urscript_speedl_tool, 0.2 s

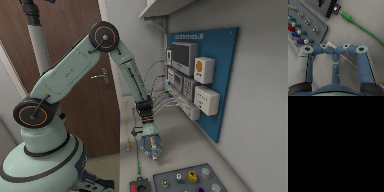R -1 510 443, 10 78 -62, -13 62 77, 5, tips 0 -13 131, 9 4 133, -8 4 132. Base. Camera 539, -4 42 91, 100 9 0

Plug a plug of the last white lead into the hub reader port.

speedl(in_tool([0.000, 0.000, 0.000, 0.02, 0.00, 0.00]), a=5)
rq_move(255)
set_thumb([0.000, 0.000, 0.000])
set_index([0.000, 0.000, 0.000])
set_middle([0.000, 0.000, 0.000])
set_base([0.000, 0.000, 0.00])
